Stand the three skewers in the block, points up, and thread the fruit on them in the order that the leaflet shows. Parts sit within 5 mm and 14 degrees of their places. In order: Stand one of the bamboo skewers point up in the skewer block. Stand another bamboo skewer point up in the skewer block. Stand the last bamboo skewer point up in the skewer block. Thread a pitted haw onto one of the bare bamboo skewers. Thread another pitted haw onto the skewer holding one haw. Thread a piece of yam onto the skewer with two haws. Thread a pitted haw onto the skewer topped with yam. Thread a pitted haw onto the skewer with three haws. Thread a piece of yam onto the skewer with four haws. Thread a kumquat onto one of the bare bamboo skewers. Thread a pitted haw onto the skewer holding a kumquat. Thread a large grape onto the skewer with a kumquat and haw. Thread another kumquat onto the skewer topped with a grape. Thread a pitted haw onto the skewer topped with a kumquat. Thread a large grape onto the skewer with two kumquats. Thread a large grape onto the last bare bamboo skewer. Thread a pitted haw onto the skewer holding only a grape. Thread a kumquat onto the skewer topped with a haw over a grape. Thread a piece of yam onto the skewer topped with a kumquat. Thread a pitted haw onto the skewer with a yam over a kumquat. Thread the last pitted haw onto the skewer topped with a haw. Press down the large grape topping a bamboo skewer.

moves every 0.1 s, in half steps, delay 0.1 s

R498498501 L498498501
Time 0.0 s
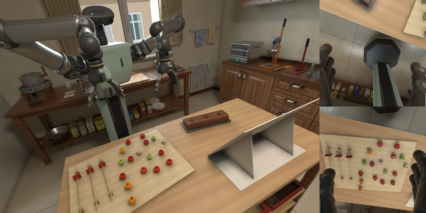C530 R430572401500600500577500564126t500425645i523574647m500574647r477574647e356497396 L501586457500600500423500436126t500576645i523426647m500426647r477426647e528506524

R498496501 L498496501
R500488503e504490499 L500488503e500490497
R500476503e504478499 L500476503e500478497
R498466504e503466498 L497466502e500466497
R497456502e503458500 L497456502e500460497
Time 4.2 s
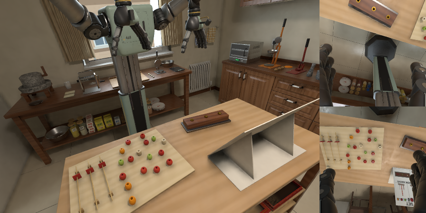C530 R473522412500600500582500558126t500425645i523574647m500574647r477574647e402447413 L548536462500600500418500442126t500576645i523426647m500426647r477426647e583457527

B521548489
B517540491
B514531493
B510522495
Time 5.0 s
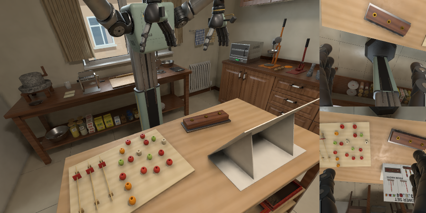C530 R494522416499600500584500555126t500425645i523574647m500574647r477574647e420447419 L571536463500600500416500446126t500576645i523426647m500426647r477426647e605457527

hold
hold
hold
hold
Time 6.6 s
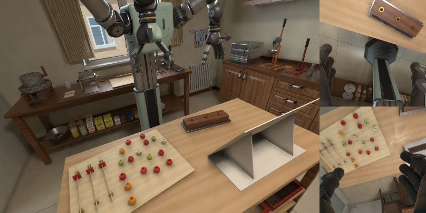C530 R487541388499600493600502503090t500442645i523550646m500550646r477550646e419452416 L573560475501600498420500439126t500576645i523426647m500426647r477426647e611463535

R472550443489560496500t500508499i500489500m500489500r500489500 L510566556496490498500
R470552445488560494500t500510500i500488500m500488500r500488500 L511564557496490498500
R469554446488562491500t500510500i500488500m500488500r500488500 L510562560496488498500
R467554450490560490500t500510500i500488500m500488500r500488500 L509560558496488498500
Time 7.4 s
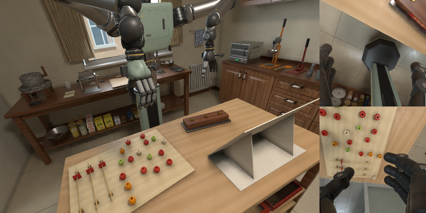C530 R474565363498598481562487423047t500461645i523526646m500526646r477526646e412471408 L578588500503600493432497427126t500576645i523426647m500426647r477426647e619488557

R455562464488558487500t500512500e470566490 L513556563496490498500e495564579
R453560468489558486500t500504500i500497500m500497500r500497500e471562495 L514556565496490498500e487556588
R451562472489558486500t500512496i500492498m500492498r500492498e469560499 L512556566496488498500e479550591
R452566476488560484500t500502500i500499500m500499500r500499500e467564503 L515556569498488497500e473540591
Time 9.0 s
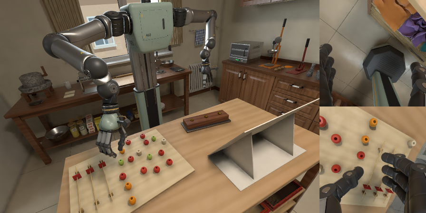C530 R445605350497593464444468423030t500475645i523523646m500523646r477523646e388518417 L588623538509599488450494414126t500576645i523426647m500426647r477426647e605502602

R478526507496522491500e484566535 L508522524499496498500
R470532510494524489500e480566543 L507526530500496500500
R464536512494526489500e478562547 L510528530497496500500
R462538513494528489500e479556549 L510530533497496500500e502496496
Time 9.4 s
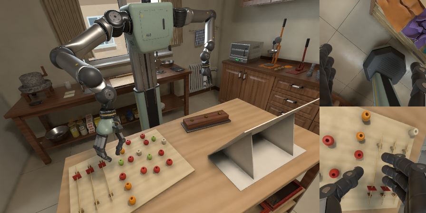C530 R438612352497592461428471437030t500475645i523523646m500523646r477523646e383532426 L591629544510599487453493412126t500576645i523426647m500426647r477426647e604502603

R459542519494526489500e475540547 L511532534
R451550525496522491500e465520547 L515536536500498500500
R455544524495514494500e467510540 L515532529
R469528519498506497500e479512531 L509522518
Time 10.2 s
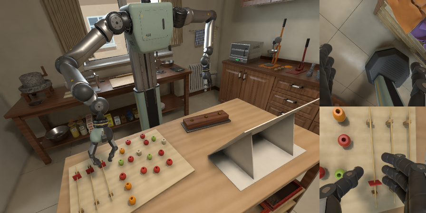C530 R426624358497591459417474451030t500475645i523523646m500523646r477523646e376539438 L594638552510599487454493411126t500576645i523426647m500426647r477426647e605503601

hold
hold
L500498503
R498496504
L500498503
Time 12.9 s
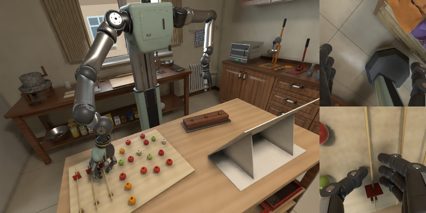C530 R422640356478597487417474451015t500483644i523516646m500516646r477516646e401551428 L594638552510599487454493411126t500576645i523426647m500426647r477426647e605502602

Rt500504500i500497500m500497500r500497500
Rt500504500i500496500m500496500r500496500
Rt500505500i500495500m500495500r500495500
Rt500504500i500495500m500495500r500495500
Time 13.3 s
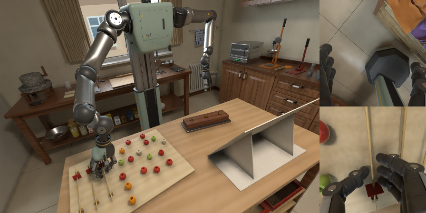C530 R422639356478597487417474451007t500487645i523512646m500512646r477512646e401551428 L594638552510599487454493411126t500576645i523426647m500426647r477426647e605502602

Rt500504500i500495500m500495500r500495500
Rt500505500i500495500m500495500r500495500
Ri500495500m500495500r500495500
R500496500t500499500i500499500m500498500r500498500
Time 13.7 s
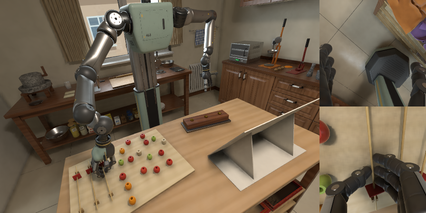C530 R422639356478597487417474451001t500490645i523509647m500508647r477508647e401551428 L594638552510599487454493411126t500576645i523426647m500426647r477426647e605502602

R504486499t500503498i500499499m500499499r500499499
R513474498
R537460492499498498500t500506498i500498499m500498499r500498499
R561450491499498496500
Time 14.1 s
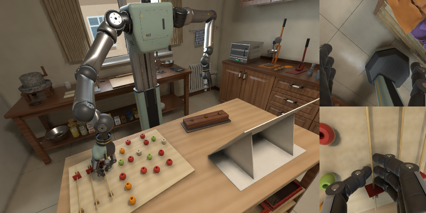C530 R428633354479597487417475451001t500490645i523509647m500508647r477508647e403551427 L594638552510599487454493411126t500576645i523426647m500426647r477426647e605502602

R584446492496494488500t500504499
R598452496493486480500
R604458504487480470500
R600464509484476462500
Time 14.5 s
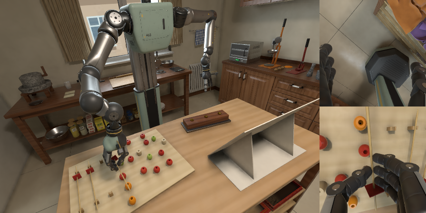C530 R447624354494598480419483444001t500490645i523509647m500508647r477508647e406552426 L595638552510599487454493411126t500576645i523426647m500426647r477426647e605502602

R592466513481474459500
R590472517483472458500
R593474520483472458500
R597476522482472456500
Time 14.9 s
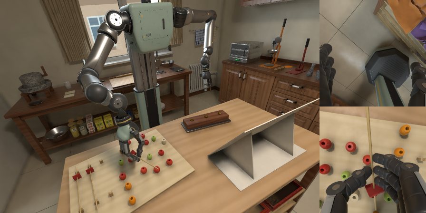C530 R471617357532590469430500428001t500490645i523509647m500508647r477508647e400557434 L594638552510599487454493411126t500576645i523426647m500426647r477426647e605502602

R602478528482472456500e484526542
R603480533482472456500
R603480537482474456500
R604482541483474458500
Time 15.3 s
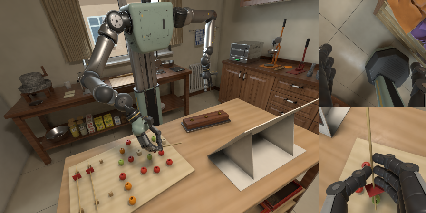C530 R492613364560573468446509417001t500490645i523509647m500508647r477508647e399563443 L594638552510599487454493411126t500576645i523426647m500426647r477426647e605502602

R602484545483476460500
R599486548484478462500
R600486552485478464500
R600488555486478465500
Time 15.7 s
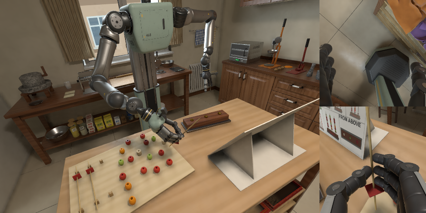C530 R515609374583550474464511407001t500490645i523509647m500508647r477508647e406571450 L594638552510599487454493411126t500576645i523426647m500426647r477426647e605502602

R599488558486478468500
R595490559487482470500
R591490564488484471500
R589488568491484474500e548516511
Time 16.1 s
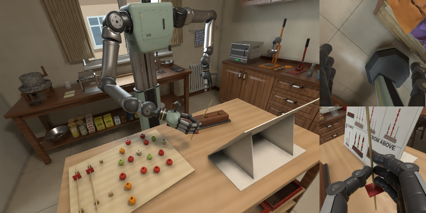C530 R539606389596525484482508402001t500490645i523509647m500508647r477508647e417576454 L595638552510599487454493411126t500576645i523426647m500426647r477426647e605502602

R589488571490484477500
R588492576490486477500
R583492583491488479500
R578492586492490483500
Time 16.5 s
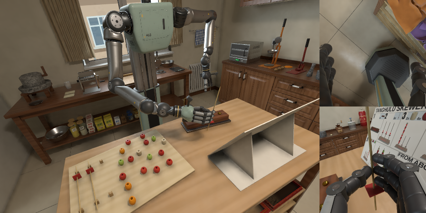C530 R558604406599509493493503400001t500490645i523509647m500508647r477508647e429579458 L595638552510599487454493411126t500576645i523426647m500426647r477426647e605502602

R575492592495490486500
R567492592496492488500
R558494596497494492500
R553494603498496494500
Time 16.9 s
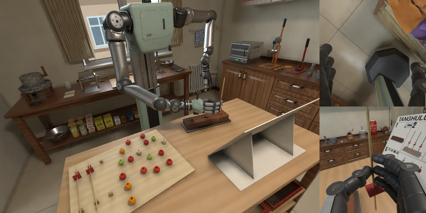C530 R572603424600502498498500400001t500490645i523509647m500508647r477508647e438582466 L595638552510599487454493411126t500576645i523426647m500426647r477426647e605502602

R544496597
R535498589
R520498565
R507498542
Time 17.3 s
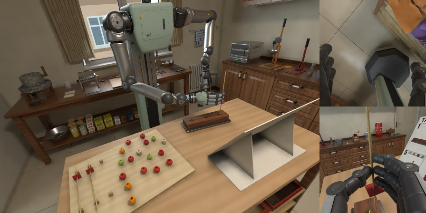C530 R580603443600500499499500400001t500490645i523509647m500508647r477508647e441584477 L595638552510599487454493411126t500576645i523426647m500426647r477426647e605502602

R500498517
hold
hold
hold
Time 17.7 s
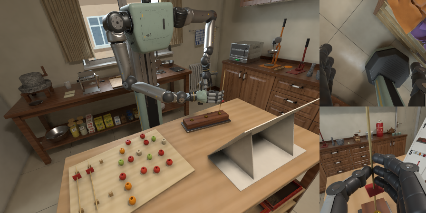C530 R580603445600500499499500400001t500490645i523509647m500508647r477508647e441584479 L595638552510599487454493411126t500576645i523426647m500426647r477426647e605503602

hold
hold
R496498501
R494498499
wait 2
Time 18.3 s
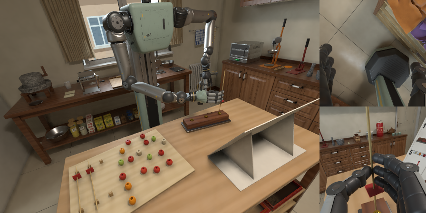C530 R580603445600500499499500400001t500490645i523509647m500508647r477508647e441584479 L594638552510599487454493411126t500576645i523426647m500426647r477426647e605502602

hold
R498506501497500500500
R498516501
R497522500
R497524500499500498500
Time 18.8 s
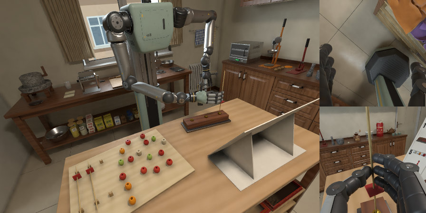C530 R580606445600500499499499400001t500490645i523509647m500508647r477508647e442584478 L595638552510599487454493411126t500576645i523426647m500426647r477426647e605502602

R498524501
R498528501
R497534500
R497538500t500503499r500498500
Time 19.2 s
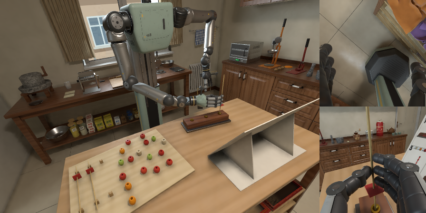C530 R580613445600500499499498400001t500490645i523509647m500508647r477508647e444584477 L594638552510599487454493411126t500576645i523426647m500426647r477426647e605502602

R497530502t500501500i500499500m500499500r500499500
R497518502t500499500i500501500m500501500r500501500
R497508500
Rt500499500i500501500m500501500r500501500
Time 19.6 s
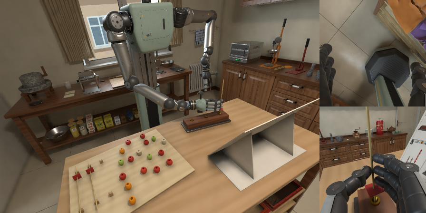C530 R580617445600500499499498400002t500489645i523509647m500509647r477509647e446583476 L595638552510599487454493411126t500576645i523426647m500426647r477426647e605502602

Rt500499500i500502500m500502500r500502500
Rt500497500i500503500m500503500r500504500
Rt500494500i500506500m500507500r500507500
Rt500491500i500509500m500509500r500509500
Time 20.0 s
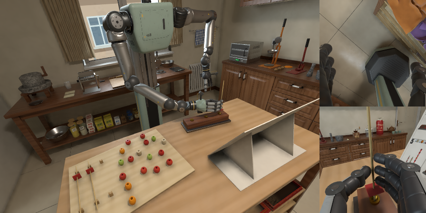C530 R580618445600500499499498400008t500486645i523512647m500512647r477512647e446583476 L594638552510599487454493411126t500576645i523426647m500426647r477426647e605502602

Rt500490500i500510500m500510500r500510500
R496498501
R485496496
R472494489
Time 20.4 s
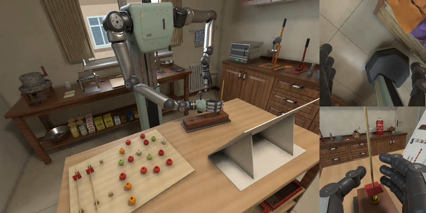C530 R580618445600500499499498400025t500478645i523521647m500521647r477521647e445583476 L595638552510599487454493411126t500576645i523426647m500426647r477426647e605502602

R446490476e453502488
R424486462500500500500
R408486452501502502500
R402486447502504503500
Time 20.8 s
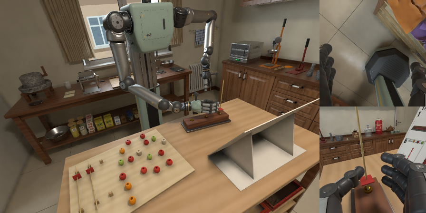C530 R564615436600501498498499400028t500477645i523522647m500522647r477522647e431584474 L594638552510599487454493411126t500576645i523426647m500426647r477426647e605502602

R398488445503506508500
R396488443504510512500
R396490443505514516500
R398492445506516518500
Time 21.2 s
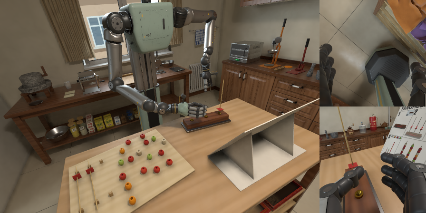C530 R545613425599509492492501400028t500477645i523522647m500522647r477522647e414581475 L594638552510599487454493411126t500576645i523426647m500426647r477426647e605502602

R398494445506518518500
R398496445507518520500
R398496445509520521500e432474504
R396498443510522523500
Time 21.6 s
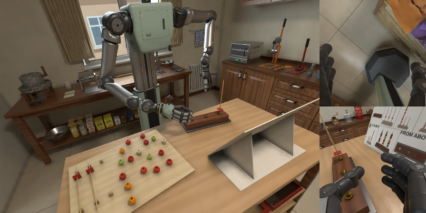C530 R523613413595524480479504402028t500477645i523522647m500522647r477522647e398576477 L594638552510599487454493411126t500576645i523426647m500426647r477426647e605503602

R398498442508522524500
R402498444509522526500
R402500444509522526500
R401502442509524526500
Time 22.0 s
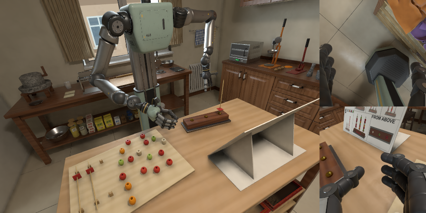C530 R501613400584543468462505408028t500477645i523522647m500522647r477522647e387570476 L594638552510599487454493411126t500576645i523426647m500426647r477426647e605503602

R399504443511524527500
R399506446512524529500
R400506445510526530500
R400508445510526530500e472468466
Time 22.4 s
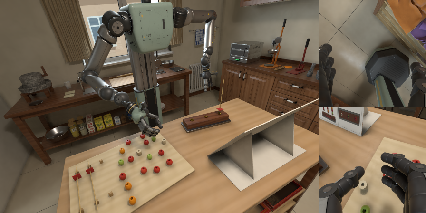C530 R480615388567562458445503416028t500477645i523522647m500522647r477522647e379564472 L594638552510599487454493411126t500576645i523426647m500426647r477426647e605503602

R402508444511526532500e476466458
R402506444511526532500
R401508442511528532500
R399512443513528533500
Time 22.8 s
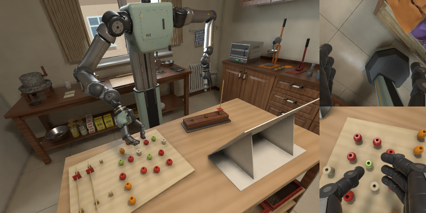C530 R458617375542578453430495429028t500477645i523522647m500522647r477522647e376557463 L594638552510599487454493411126t500576645i523426647m500426647r477426647e605503601

R400512445513528533500
R398512445513528533500
R400514448510526530500e514482446
R403514448509522526500e513482450
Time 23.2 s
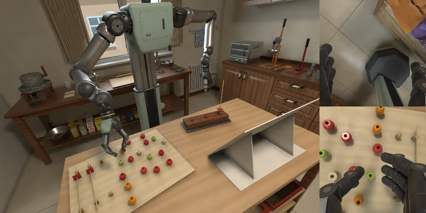C530 R435620362512588455419482444028t500477645i523522647m500522647r477522647e378553452 L594638552510599487454493411126t500576645i523426647m500426647r477426647e605503602

R409514453506514518500e508482464
R420510458504508512500
R441506469
R464504482500502503500
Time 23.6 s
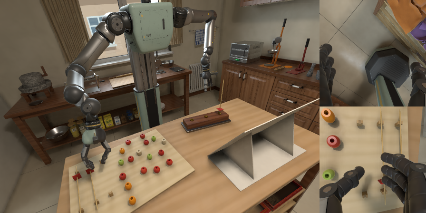C530 R416623351497591459417475451028t500477645i523522647m500522647r477522647e378550446 L594638552510599487454493411126t500576645i523426647m500426647r477426647e605502602

R484502495
R494498499
hold
hold
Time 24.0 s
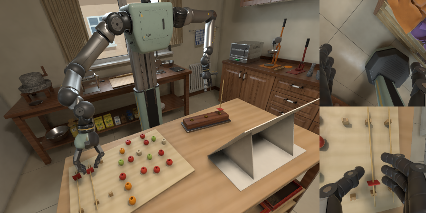C530 R414624350496591458417474451028t500477645i523522647m500522647r477522647e378549446 L594638552510599487454493411126t500576645i523426647m500426647r477426647e605502602

hold
hold
R501500502
R502500503
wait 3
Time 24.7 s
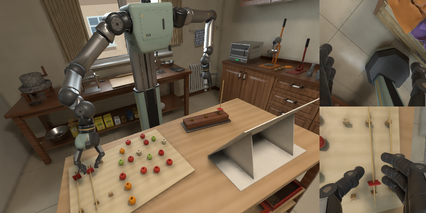C530 R414624350496591458417474451028t500477645i523522647m500522647r477522647e378550446 L594638552510599487454493411126t500576645i523426647m500426647r477426647e605502602

R494504499504502502500t500502500i500498500m500498500r500498500
R490508497508502504500
R490514493512504506500
R490518493518506511500
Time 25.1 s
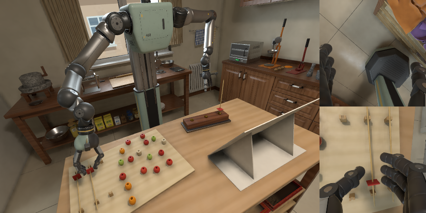C530 R412627349492593465416475451024t500478645i523521647m500520647r477521647e382550443 L594638552510599487454493411126t500576645i523426647m500426647r477426647e605502602

R491520494522506513500
R492522493522506513500
R495524496522506513500
R499522498520506513500
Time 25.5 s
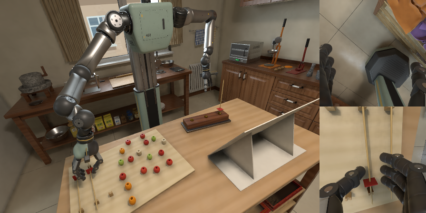C530 R411632348482597482417475451024t500478645i523520647m500520647r477520647e394551432 L594638552510599487454493411126t500576645i523426647m500426647r477426647e605502602

R501526502514504509500
R500530503506504505500t500503500i500498500m500498500r500497500
R498528501502502503500t500502499i500499499m500499499r500499499
R497522502t500505498i500498499m500497499r500498499
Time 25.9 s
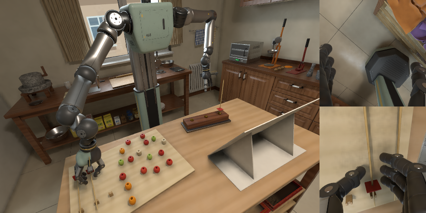C530 R411638348478597488417474451021t500480645i523519647m500519647r477519647e401551428 L594638552510599487454493411126t500576645i523426647m500426647r477426647e605502602

R498512501t500502500i500498500m500498500r500498500
Rt500501500i500500501m500500501r500500501
Rt500502500i500499500m500499500r500499500
Rt500503499i500498499r500498499
Rt500502500i500497500m500496500r500496500
